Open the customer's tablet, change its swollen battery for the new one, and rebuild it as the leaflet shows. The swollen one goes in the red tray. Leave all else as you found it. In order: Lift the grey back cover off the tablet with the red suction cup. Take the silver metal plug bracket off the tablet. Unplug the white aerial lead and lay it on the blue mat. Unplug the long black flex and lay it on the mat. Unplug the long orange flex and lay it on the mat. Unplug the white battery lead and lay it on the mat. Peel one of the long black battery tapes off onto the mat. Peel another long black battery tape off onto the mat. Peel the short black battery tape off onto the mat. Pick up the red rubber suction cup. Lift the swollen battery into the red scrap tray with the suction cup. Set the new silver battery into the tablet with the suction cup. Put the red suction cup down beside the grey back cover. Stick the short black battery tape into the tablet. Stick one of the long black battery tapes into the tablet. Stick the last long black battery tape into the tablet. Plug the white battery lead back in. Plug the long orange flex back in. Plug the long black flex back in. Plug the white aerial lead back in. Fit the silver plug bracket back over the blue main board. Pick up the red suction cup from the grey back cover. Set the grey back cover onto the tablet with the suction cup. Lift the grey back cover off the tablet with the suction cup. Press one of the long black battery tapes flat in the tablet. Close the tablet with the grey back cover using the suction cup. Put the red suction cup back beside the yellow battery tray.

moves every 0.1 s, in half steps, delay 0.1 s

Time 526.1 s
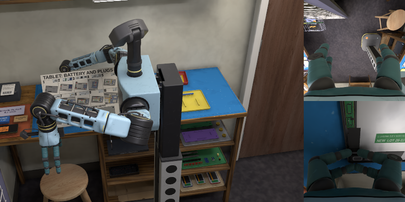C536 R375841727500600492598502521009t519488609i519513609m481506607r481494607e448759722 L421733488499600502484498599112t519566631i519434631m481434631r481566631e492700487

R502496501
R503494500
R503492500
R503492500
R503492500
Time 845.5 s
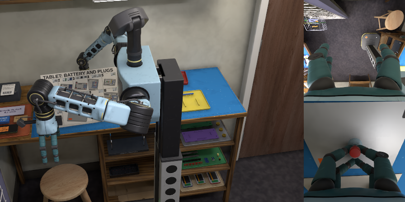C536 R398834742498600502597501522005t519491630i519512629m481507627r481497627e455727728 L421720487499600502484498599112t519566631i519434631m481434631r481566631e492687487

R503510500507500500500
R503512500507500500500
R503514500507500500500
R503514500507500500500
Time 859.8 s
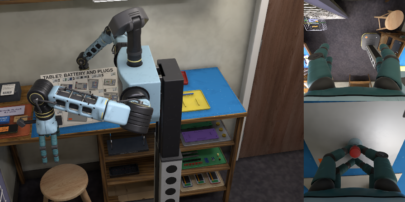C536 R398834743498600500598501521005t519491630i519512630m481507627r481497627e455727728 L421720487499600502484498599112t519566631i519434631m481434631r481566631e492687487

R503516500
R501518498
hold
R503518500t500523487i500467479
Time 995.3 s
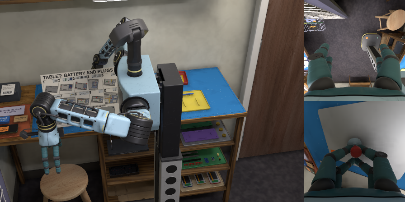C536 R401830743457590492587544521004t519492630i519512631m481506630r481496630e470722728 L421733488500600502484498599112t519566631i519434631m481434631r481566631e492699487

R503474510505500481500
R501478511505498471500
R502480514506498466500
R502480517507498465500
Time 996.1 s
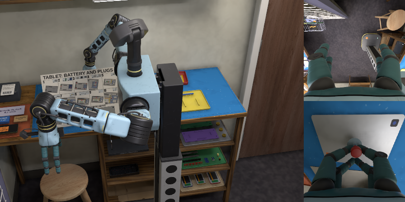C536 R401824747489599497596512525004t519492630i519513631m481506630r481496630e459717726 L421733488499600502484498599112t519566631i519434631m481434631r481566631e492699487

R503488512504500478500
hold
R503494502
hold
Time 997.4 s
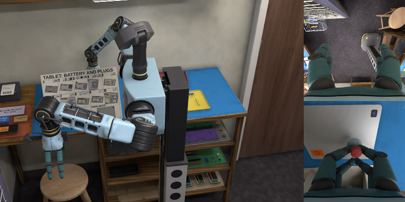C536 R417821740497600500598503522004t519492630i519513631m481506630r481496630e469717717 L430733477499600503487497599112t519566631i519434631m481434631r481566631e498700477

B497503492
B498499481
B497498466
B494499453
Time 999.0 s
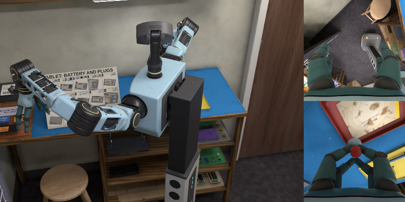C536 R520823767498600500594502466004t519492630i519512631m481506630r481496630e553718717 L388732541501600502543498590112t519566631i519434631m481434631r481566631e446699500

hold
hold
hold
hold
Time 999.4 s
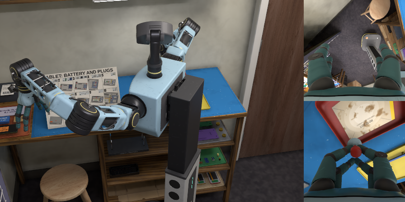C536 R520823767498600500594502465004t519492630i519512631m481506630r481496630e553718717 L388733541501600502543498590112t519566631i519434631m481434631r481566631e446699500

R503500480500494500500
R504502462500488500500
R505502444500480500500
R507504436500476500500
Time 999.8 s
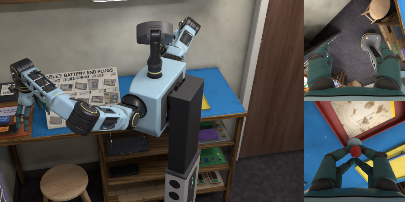C536 R521824763498600500596502471004t519492630i519512631m481506630r481496630e553715716 L388733541501600502543498590112t519566631i519434631m481434631r481566631e446699500

R508502428500472500500
R508504424500472500500
R508504422500470500500
R508506422498470500500
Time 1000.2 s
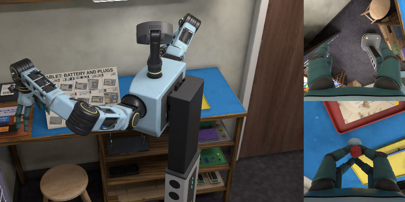C536 R522825749498600501599502488004t519492630i519512631m481506630r481496630e553709713 L388733541501600502543498590112t519566631i519434631m481434631r481566631e446699500

R508508422498470500500
R508512424498472500500
R510520426498474500500
R512524431500474500500
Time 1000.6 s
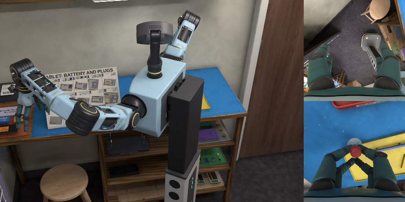C536 R523827736499600500600501504004t519492630i519512631m481506630r481496630e552705712 L388733541501600502543498590112t519566631i519434631m481434631r481566631e446699500

R511526435500474500500
R509522438500476500500
R507520446498480500500
R506516454498486500500i501462472
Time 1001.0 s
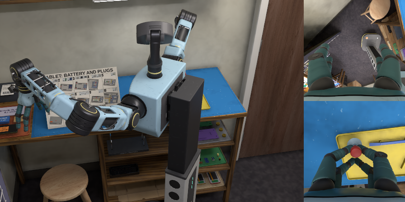C536 R524830727499600500599501516004t519492630i519512631m481506630r481496630e547704713 L388733541501600502543498590112t519566631i519434631m481434631r481566631e446699500

R506510468498490502500
hold
R502502492
hold
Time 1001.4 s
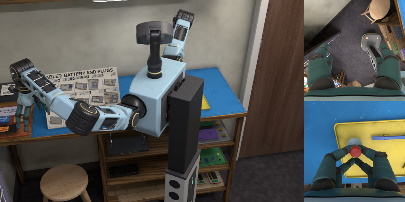C536 R524832723498600499598502521004t519492630i519512631m481506630r481496630e546704714 L388733541501600502543498590112t519566631i519434631m481434631r481566631e446699500

hold
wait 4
R504500500
hold
hold
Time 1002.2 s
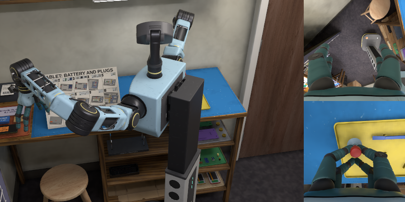C536 R524832723498600499598502521004t519492630i519512631m481506630r481496630e546704714 L388733541501600502543498590112t519566631i519434631m481434631r481566631e446699500

hold
R502502500t500522489i501462472
R502506498
R502510498
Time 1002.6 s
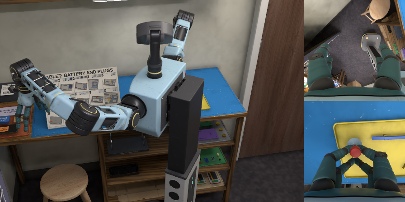C536 R525832723498600499598502521004t519491631i519512630m481506630r481496630e546704714 L388733541501600502543498590112t519566631i519434631m481434631r481566631e446699500

R502510498
hold
Rt500524486i501464473
hold
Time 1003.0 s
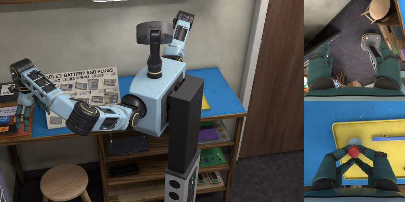C536 R525834723498600499598502521004t519491631i519511630m481506630r481496630e546706715 L388733541501600502543498590112t519566631i519434631m481434631r481566631e446699500

hold
R500500498
R500502500
R500504500
R502504500
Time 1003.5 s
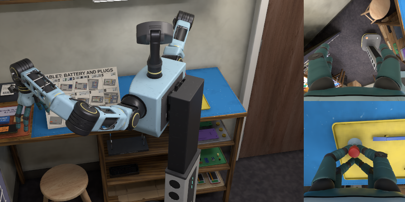C536 R525834723498600499598502521004t519491631i519511630m481506630r481496630e546706715 L388733541501600502543498590112t519566631i519434631m481434631r481566631e446699500

R502504498
R502504498
hold
R502504498
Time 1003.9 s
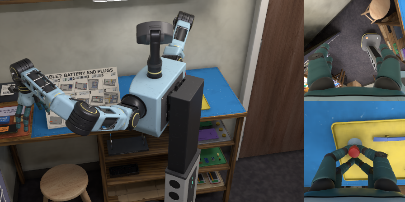C536 R525835723498600499598502521004t519491631i519511630m481506630r481496630e546707715 L388733541501600502543498590112t519566631i519434631m481434631r481566631e446699500

hold
R502504498
R500504500
R500504500
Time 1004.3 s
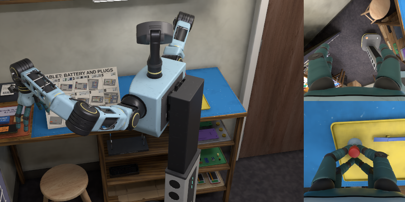C536 R525836723498600499598502521004t519491631i519511630m481506630r481496630e546708716 L388733541501600502543498590112t519566631i519434631m481434631r481566631e446699500

R502498498
R502498498
hold
hold
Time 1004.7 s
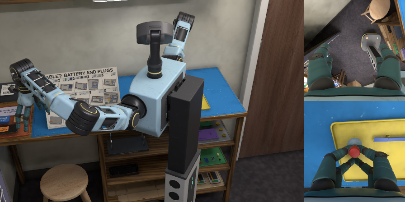C536 R525836723498600499598502521004t519491631i519511630m481506630r481496630e546707715 L388733541501600502543498590112t519566631i519434631m481434631r481566631e446699500

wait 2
Rt500517492i501472484m500475485r500524484
Rt500505498i500491496m500492496r500508496
Rt500499500i500501500m500501500r500499500
Rt500497500i500503500m500503500r500497500
Rt500495500i500505500m500506500r500494500
R500500500t500482499i500519499m500518500r500480500
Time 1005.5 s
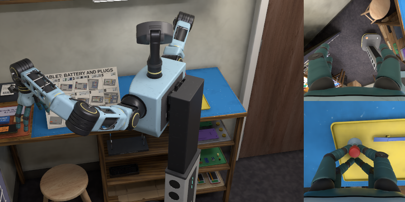C536 R525835723498600499598502521010t519488631i519514631m481509631r481493631e546707715 L388733541501600502543498590112t519566631i519434631m481434631r481566631e446699500

Rt500482500i500518500m500519501r500479501
Rt500488500i500510500m500515500r500483500
Rm500508500
hold
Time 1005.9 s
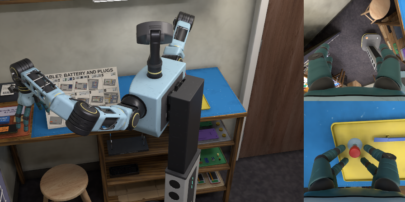C536 R525836723498600499598502521042t519471631i519530631m481527631r481473631e546708716 L388733541501600502543498590112t519566631i519434631m481434631r481566631e446699500

hold
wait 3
R502498498
R502494498
R502490498
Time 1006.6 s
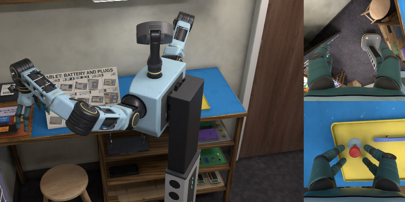C536 R525835723498600499598502521042t519471631i519529631m481529631r481471631e546707715 L388733541501600502543498590112t519566631i519434631m481434631r481566631e446699500

R502486498
R502484500
R502484498
R502484498
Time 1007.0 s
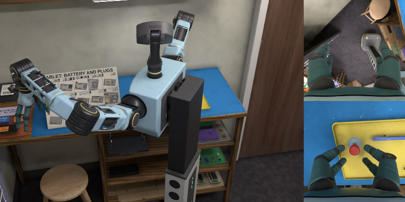C536 R525833723498600499598502521042t519471631i519529631m481529631r481471631e546705714 L388733541501600502543498590112t519566631i519434631m481434631r481566631e446699500

R502484498
R502484498
R502486498
R502486498
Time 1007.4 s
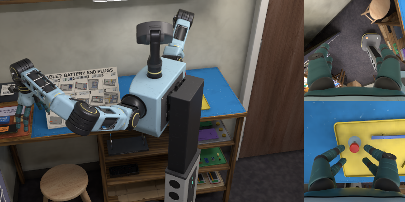C536 R525830723498600499598502521042t519471631i519529631m481529631r481471631e546703713 L388733541501600502543498590112t519566631i519434631m481434631r481566631e446699500

R502484498
R500484498
R502484498
R502484500
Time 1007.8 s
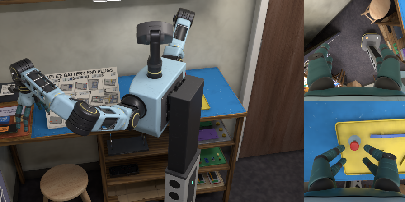C536 R525828723498600499598502521042t519471631i519529631m481529631r481471631e546700712 L388733541501600502543498590112t519566631i519434631m481434631r481566631e446699500

R502486500
R502486500
R500486498
R500486498
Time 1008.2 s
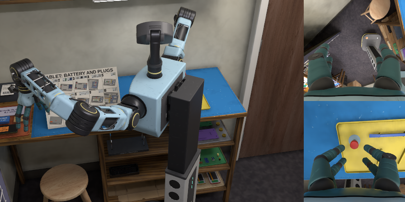C536 R525826723498600499598502521042t519471631i519529631m481529631r481471631e547699710 L388733541501600502543498590112t519566631i519434631m481434631r481566631e446699500

hold
hold
hold
R502500500
hold
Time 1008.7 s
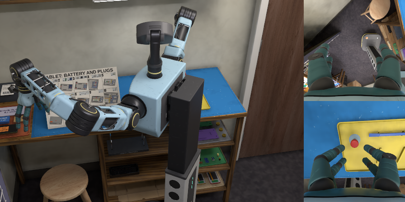C536 R525825723498600499598502521042t519471631i519529631m481529631r481471631e547698709 L388733541501600502543498590112t519566631i519434631m481434631r481566631e446699500

R502498500t500494500i500506500m500507500r500494500
R500484502t500482500i500518500m500519500r500482500
R500470506t500472500i500528500m500528500r500472500
R500458508t500478500
R500454508
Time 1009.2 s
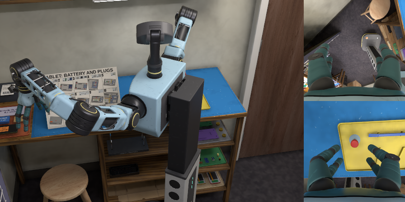C536 R524822724498600499598502521083t519449632i519548632m481549632r481452632e550696707 L388733541501600502543498590112t519566631i519434631m481434631r481566631e446699500

R498454508
R498454508500500498500
R497454510i500501500
R499456510r500499500
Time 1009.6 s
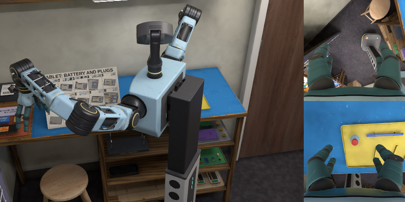C536 R524814725499600499598501521099t519442631i519557631m481557631r481443631e553692701 L388733541501600502543498590112t519566631i519434631m481434631r481566631e446699500

R500468508
hold
R502494500
hold
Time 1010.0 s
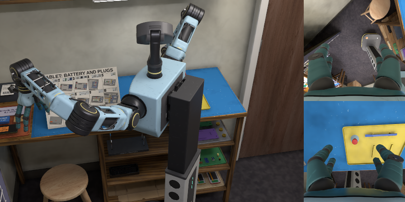C536 R524809727499600499598501521100t519442631i519558631m481557631r481442631e555690699 L388733541501600502543498590112t519566631i519434631m481434631r481566631e446699500

hold
hold
hold
hold
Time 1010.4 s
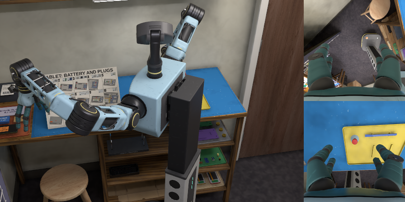C536 R524809727499600499598501521100t519442631i519558631m481557631r481442631e555690699 L388733541501600502543498590112t519566631i519434631m481434631r481566631e446699500

hold
hold
hold
hold
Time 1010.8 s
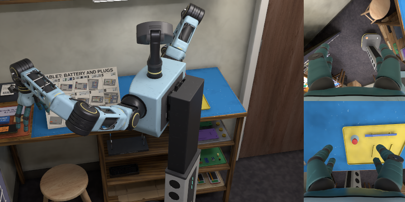C536 R524809727499600499598501521100t519442631i519558631m481557631r481442631e555690699 L388733541501600502543498590112t519566631i519434631m481434631r481566631e446699500

done
